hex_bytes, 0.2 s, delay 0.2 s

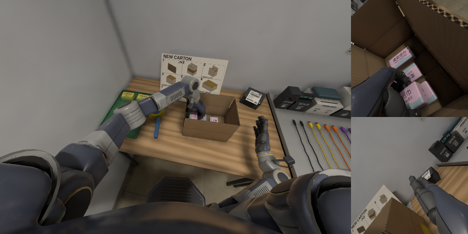R 347 502 284, -64 0 77, 77 0 64, 29, tips 55 104 75, 26 143 96, 5 153 102, -18 145 97, -40 123 85. L 112 601 406, -30 96 1, -94 -29 15, 47, tips 15 -14 125, 22 -75 126, 4 -76 125, -13 -76 121, -27 -71 109. Base. Head 3 56. Camera 1434, 0 83 56, 100 0 0

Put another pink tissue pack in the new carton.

800800800800800800B21800800800800800800800800800800800800800800800800800800800800800AB4800800800800800800800800800800800800800800800800800800800800
